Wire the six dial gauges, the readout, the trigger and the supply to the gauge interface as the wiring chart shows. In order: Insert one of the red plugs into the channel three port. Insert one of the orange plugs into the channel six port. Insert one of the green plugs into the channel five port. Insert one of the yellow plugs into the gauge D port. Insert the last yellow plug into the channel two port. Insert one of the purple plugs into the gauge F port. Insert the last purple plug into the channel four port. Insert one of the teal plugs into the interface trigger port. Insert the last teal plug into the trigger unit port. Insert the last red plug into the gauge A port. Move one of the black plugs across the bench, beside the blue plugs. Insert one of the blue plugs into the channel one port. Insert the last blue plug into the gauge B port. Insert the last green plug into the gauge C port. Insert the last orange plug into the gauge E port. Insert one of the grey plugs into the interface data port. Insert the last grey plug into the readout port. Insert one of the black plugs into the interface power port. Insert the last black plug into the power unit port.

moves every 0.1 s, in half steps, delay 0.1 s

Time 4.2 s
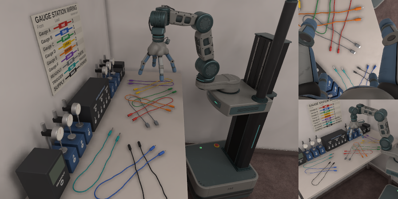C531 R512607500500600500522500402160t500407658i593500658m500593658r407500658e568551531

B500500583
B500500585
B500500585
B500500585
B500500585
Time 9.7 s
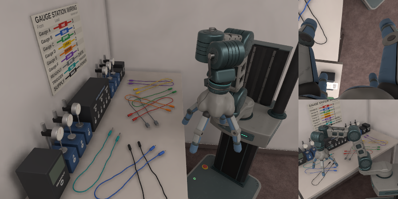C531 R540607382500600500568500427160t500407658i593500658m500593658r407500658e570551438

B519498417
B518498417
B518498419
B518498421
B517498423
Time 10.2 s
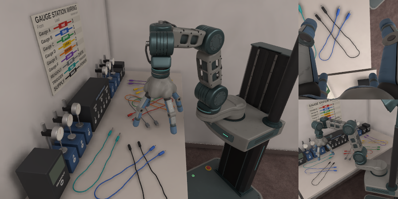C531 R506607406500600500545500411160t500407658i593500658m500593658r407500658e553551449

B517498425
B516498428
B515498433
B514499437
B513499441
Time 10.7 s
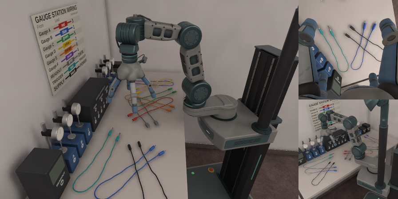C531 R478607441500600500515500401160t500407658i593500658m500593658r407500658e535551470

B512499444
B511499449
R501500498 B510499455
B509499461
B507499467
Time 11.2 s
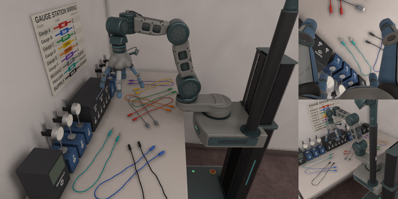C531 R467607467500600500496500400160t500407658i593500658m500593658r407500658e528551483

B505499473
R501498498 B504499479
B503499486
R500500497 B502499493
hold
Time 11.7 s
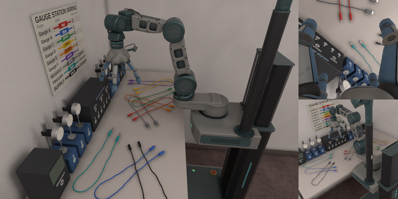C531 R463607478500600500488500401160t500407658i593500658m500593658r407500658e527551488

hold
hold
B500500500
hold
Re503500518
Re505500528
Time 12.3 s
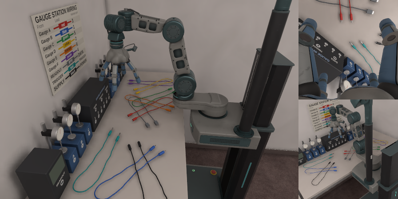C531 R463607478500600500488500401160t500407658i593500658m500593658r407500658e527551490

Re510500526
Re511500522
hold
Re510500516
hold
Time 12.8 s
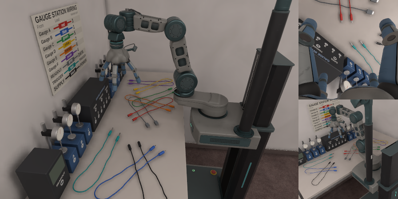C531 R463607478500600500488500401160t500407658i593500658m500593658r407500658e529551495

Re511500515
hold
Re511500509
hold
R500502500499500502500t500507500i493500500m500493500r507500500
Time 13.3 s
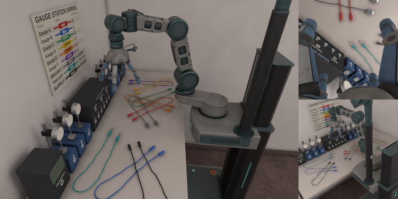C531 R463608478500600500488500401160t500407658i593500658m500593658r407500658e531551497

R501512506496500505500t500512500i488500500m500488500r512500500e515502528
R504528511492498509500t500511500i489500500m500489500r511500500e532500542
R511554525486496520500t500511499i489500499m500489499r511500499e559494551
R513580529480494527500t500511500i489500500m500489500r511500500
R515596536473494532500t500511500i489500500m500489500r511500500
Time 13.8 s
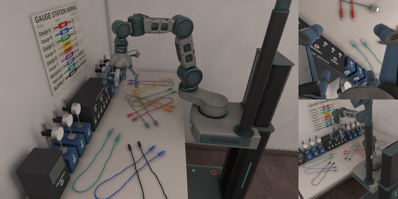C531 R464616481490599493490492401137t500422658i579500658m500579658r421500658e537551504

R517604540469494534500t500512500i488500500m500488500r512500500
R518604538469494534500t500511500i489500500m500489500r511500500
R518602535470494533500t500511500i489500500m500489500r511500500
R515600536472494531500t500512500i489500500m500489500r511500500
R515596536473496530500t500512500i489500500m500489500r511500500
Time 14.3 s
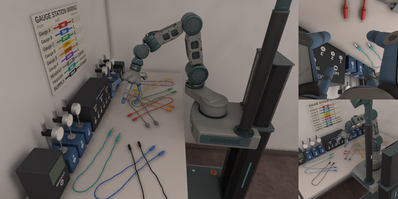C531 R467644490464587467503466406103t500440658i562500658m500562658r438500658e551550517

R513584529477498525500t500512500i488500500m500488500r512500500
R509566520483498517500t500512500i488500500m500488500r512500500
R504544511490498510500t500512500i488500500m500488500r512500500
R502524504t500513500i487500500m500487500r513500500
R502510501t500513500i487500500m500487500r513500500
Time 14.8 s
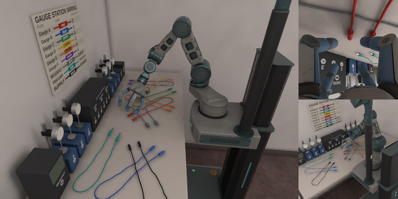C531 R469661495452575454512453413063t500461658i544500658m500544658r456500658e542557527

Rt500513500i487500500m500487500r513500500
Rt500511500i487500500m500487500r513500500
Rt500506500i488500500m500488500r512500500
Rt500503500i494500500m500494500r506500500
Rt500502499i497500499m500497499r503500499
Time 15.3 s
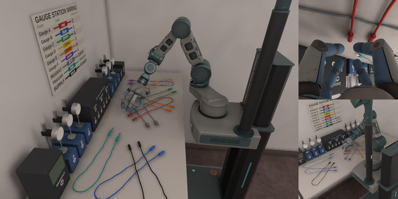C531 R469662495452575454512453413031t500476658i526500658m500526658r474500658e541557527

Rt500501500i498500500m500498500r502500500
Ri498500500m500498500r502500500
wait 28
R503504500500502500500
R507510501500504500500
R510518500501506498500
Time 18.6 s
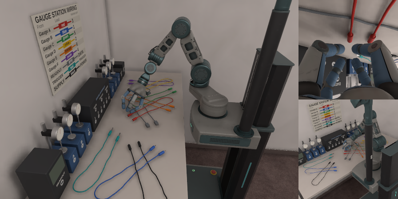C531 R470663495452575454510453412028t500476658i524500658m500524658r476500658e541557527

R512524502503506497500
R506528502
R503530500
R500524500
R500514500
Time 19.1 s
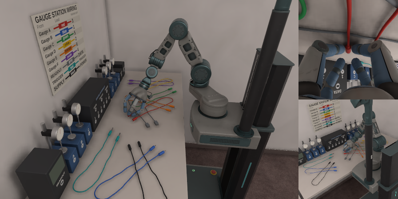C531 R471669495451575456508454412026t500478657i522500657m500524658r476500658e538559527

hold
Rt500496501i504500501
R501510498
Rt500495502i505500502
Rt500496502i504500502m500493500r507500500
Rt500498501i501500501m500497499r503500499
Rt500501500i496500499m500493497r507500497
